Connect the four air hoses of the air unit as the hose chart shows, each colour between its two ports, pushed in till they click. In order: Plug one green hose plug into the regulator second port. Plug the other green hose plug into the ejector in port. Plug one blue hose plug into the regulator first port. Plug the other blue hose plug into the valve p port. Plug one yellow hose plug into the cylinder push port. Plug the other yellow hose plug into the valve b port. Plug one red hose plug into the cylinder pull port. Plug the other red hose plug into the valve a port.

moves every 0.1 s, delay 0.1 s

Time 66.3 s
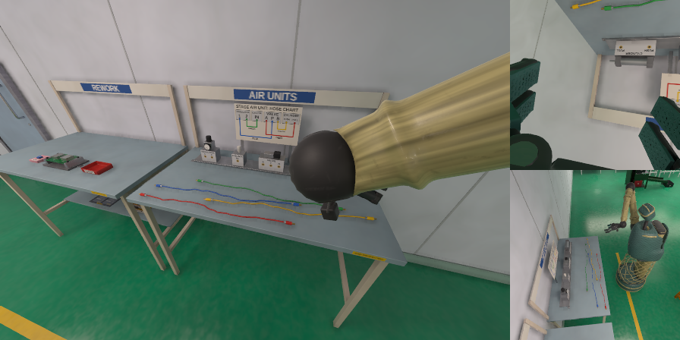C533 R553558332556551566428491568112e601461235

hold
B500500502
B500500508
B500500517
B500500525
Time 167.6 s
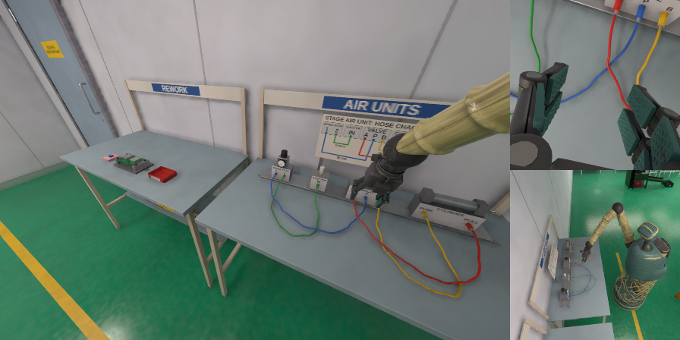C533 R598603364510594533590506457068e588463259

hold
hold
hold
hold
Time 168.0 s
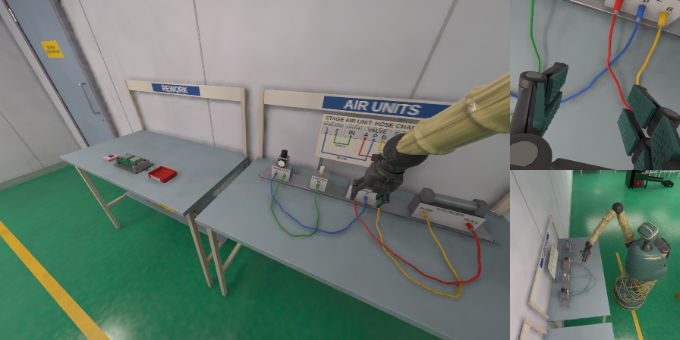C533 R598603364510594533590506457068e588463259

hold
hold
hold
hold
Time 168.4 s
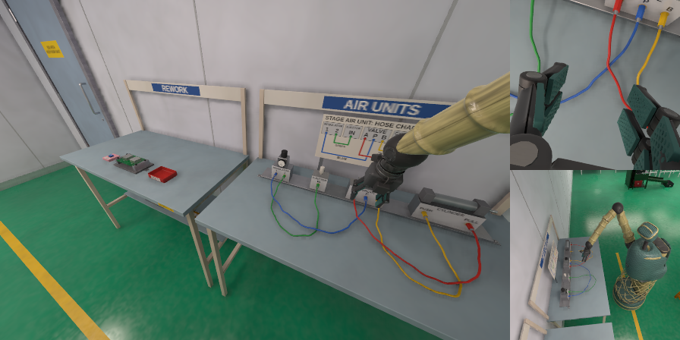C533 R598603364510594533590506457068e588463259

done
